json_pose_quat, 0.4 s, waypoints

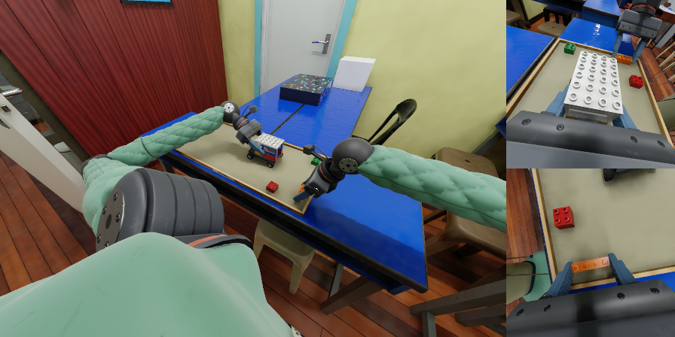R 447 277 776, -15 39 -91, 93 36 0, 63. L 472 503 812, 31 -81 -50, -93 -36 0, 63. Camera 105 74 1218, 42 60 -68, 82 -58 0
{"right": {"position": [0.447, 0.277, 0.776], "rotation": [0.177, -0.552, -0.805, -0.123], "gripper": 0.063}, "left": {"position": [0.472, 0.503, 0.812], "rotation": [0.282, 0.716, -0.489, 0.411], "gripper": 0.063}}

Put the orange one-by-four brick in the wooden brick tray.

{"right": {"position": [0.448, 0.277, 0.777], "gripper": 0.080}, "left": {"position": [0.472, 0.502, 0.812], "gripper": 0.057}}
